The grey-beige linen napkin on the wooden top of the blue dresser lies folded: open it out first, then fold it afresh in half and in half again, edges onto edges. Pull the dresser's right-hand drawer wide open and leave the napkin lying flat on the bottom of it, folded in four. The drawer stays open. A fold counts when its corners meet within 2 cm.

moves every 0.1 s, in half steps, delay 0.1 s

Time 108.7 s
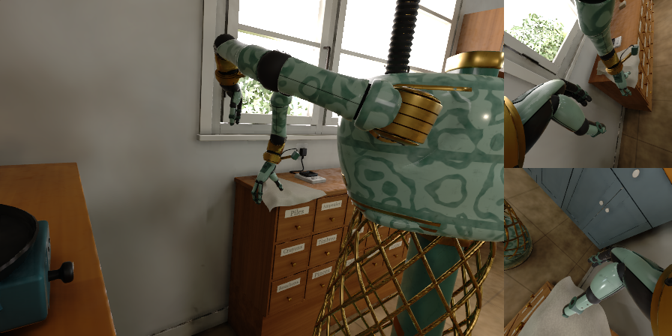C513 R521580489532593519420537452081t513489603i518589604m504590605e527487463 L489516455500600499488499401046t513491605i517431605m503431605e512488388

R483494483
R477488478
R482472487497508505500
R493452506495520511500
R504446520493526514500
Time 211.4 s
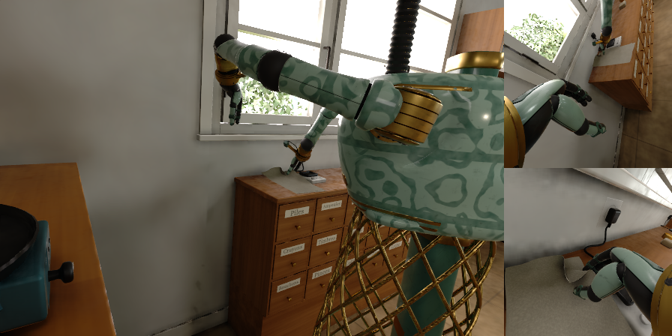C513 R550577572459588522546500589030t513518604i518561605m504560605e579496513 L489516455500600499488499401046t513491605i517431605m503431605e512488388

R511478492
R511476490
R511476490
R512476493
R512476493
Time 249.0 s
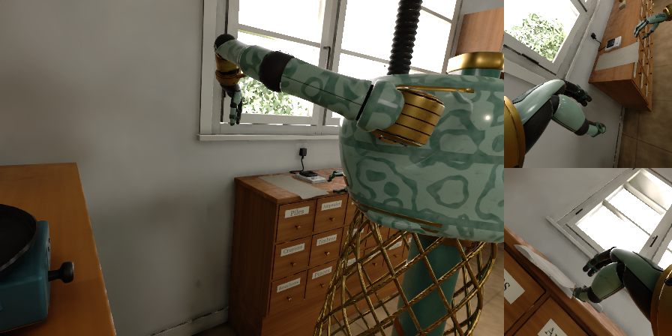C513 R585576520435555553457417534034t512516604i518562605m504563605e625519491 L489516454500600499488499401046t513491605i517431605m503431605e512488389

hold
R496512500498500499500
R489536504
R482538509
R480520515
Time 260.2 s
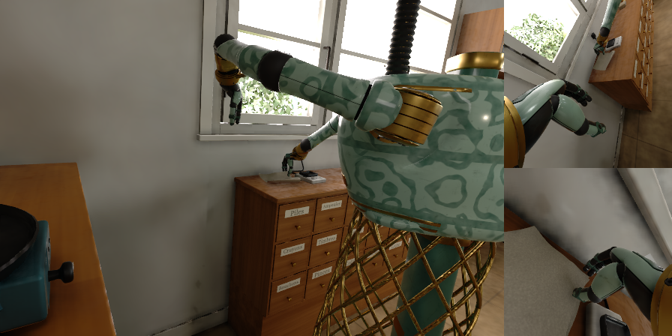C513 R547578577492597523470476592035t512515604i518563605m504563605e589509512 L489516455500600499488499401046t513491605i517431605m503431605e512488388

R503500499
R500500500
R500498500
R502496501
R502496501
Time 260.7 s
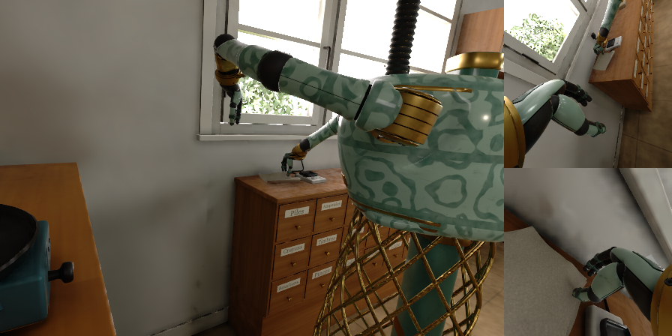C513 R546578578493597523470476592035t512515604i518563605m504563605e588510512 L489516455500600499488499401046t513491605i517431605m503431605e512488388

R500494500
R502492501
R503488499
R502482496
R503472495
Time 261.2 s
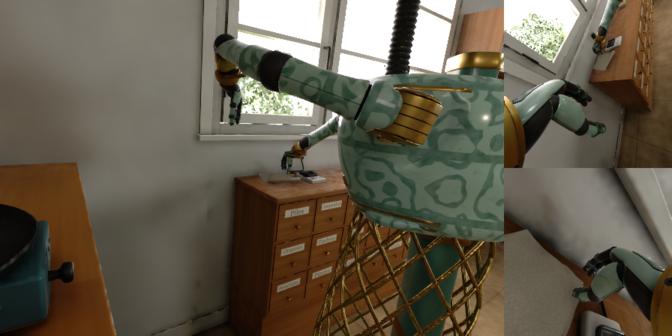C513 R546576580493597523470476592035t512515604i518563605m504563605e588511512 L489516455500600499488499401046t513491605i517431605m503431605e512488388

R505460489
R506448483
R509440476
R511436468
R509442467e517444488
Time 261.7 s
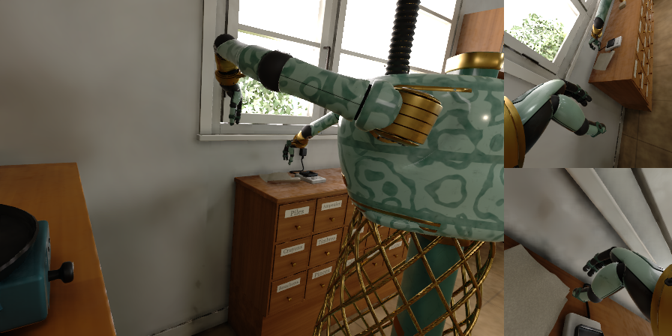C513 R547563577492597523470476592035t512516604i518563605m504563605e592500512 L489516455500600499488499401046t513491605i517431605m503431605e512488388

R507456475
R505472485
hold
R502498496
hold
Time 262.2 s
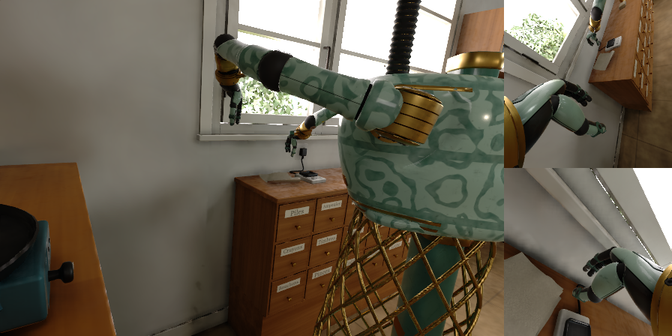C513 R548555573492597523470476592035t512516604i518563605m504563605e596490510 L489516454500600499488499401046t513491605i517431605m503431605e512488388

hold
hold
R502498486498486499500t500496500i500504500m500504500
R502498477497472496500t500488500i500513500m500513500
R502500477497468496500t500482500i500518500m500518500
R502502477497468496500
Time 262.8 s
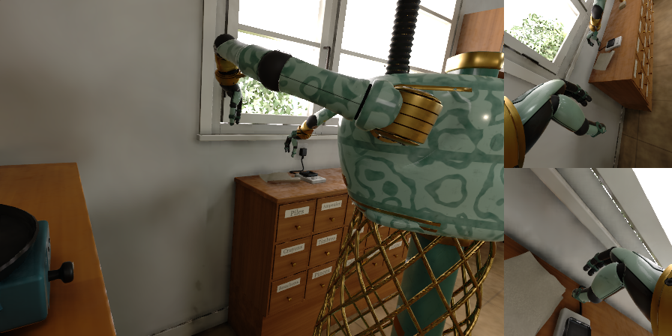C513 R547555571491597521460478589042t512512605i518567605m504567605e596488509 L489516455500600499488499401046t513491605i517431605m503431605e512488388

R502502477497468496500
R503504475495468496500
R500502476495468496500
R500504476495468497500
R501504474495468497500
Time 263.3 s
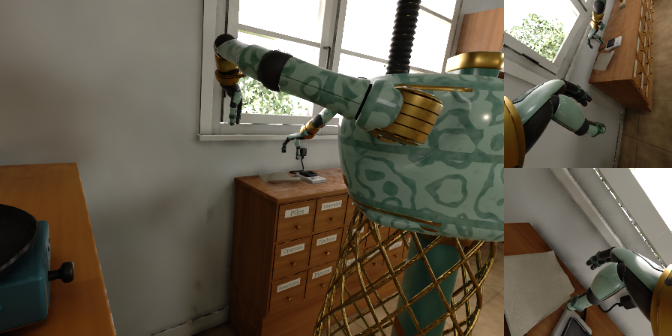C513 R547555566490598514434483573071t512497604i518581605m504581605e593482508 L489516455500600499488499401046t513491605i517431605m503431605e512488388

R500504476497468496500
R502504477497468496500
R502506477495470496500
R499506478495470496500
R499506478496468498500
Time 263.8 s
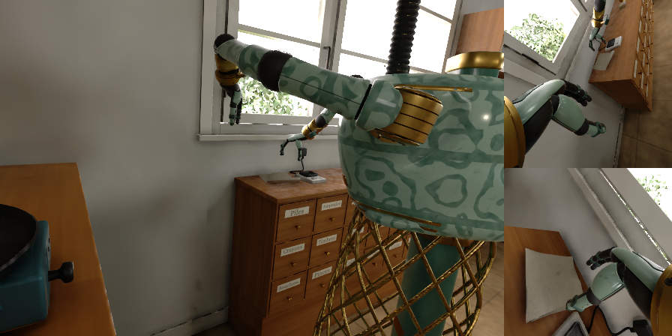C513 R547557560490599507414488550071t512497604i518581605m504581605e589482508 L489516455500600499488499401046t513491605i517431605m503431605e512488388

R501506478497468496500
R499510478500468496500
R497514479500468496500e482524509
R499518479500468496500
R499520478500468496500
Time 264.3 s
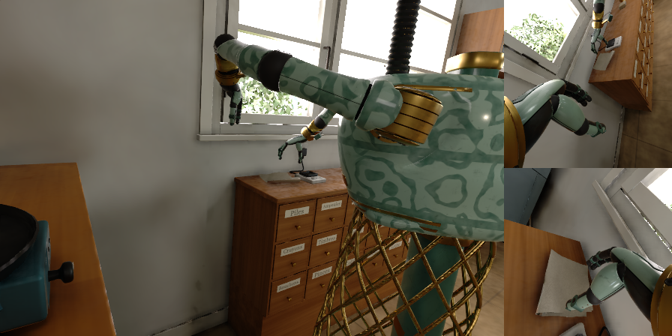C513 R546560555492600502403492521071t512497604i518581605m504581605e586485510 L489516455500600499488499401046t513491605i517431605m503431605e512488388

R499522479500468496500
R499524479500470496500
R500522480500472496500
R501518483499476497500
R505512485498482499500e511538505
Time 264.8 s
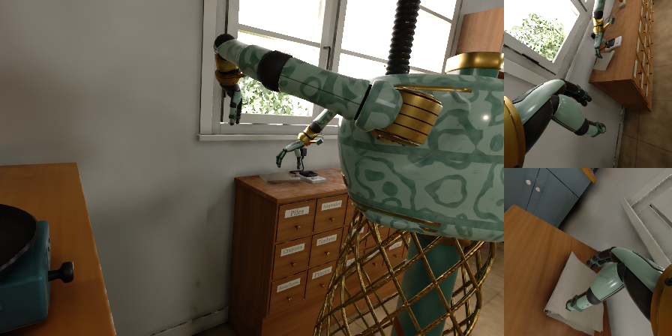C513 R545567551497600500400497491071t512497604i518581605m504581605e584494512 L489516455500600499488499401046t513491605i517431605m503431605e512488388

R504508486501488498500e526542506
R501504489501494498500
hold
hold
hold
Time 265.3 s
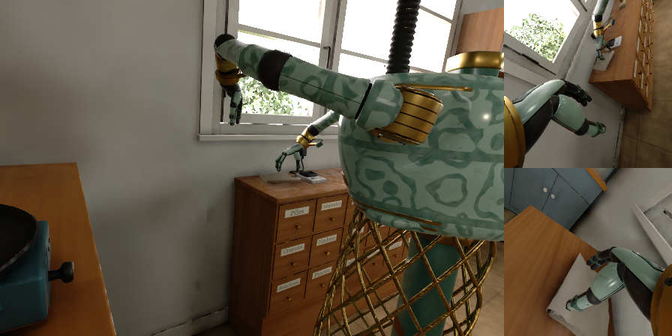C513 R544569549498600499402498481072t512497604i518581605m504581605e588501513 L489516455500600499488499401046t513491605i517431605m503431605e512488388

hold
hold
R505494489
hold
hold
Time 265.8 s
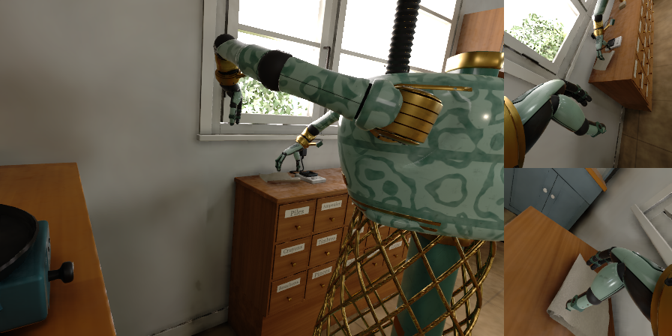C513 R544569549498600499402498481072t512497604i518581605m504581605e588500513 L489516455500600499488499401046t513491605i517431605m503431605e512488388

hold
R500506491502504501500
R497516488502508501500
R495518487499508502500
R494516489499508502500
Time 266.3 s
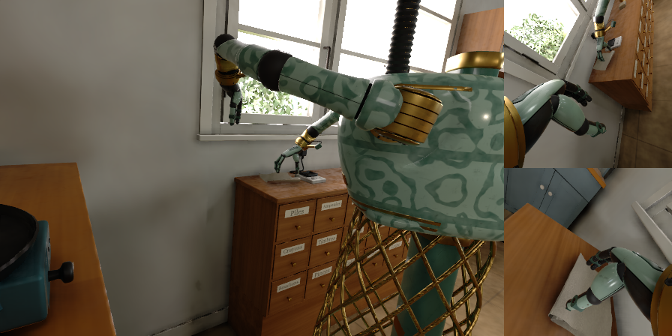C513 R543572548498600500401498485072t512497604i518581605m504581605e588500513 L489516455500600499488499401046t513491605i517431605m503431605e512488388

R499514488
R502508490
R504506491
R507506490
R506506487
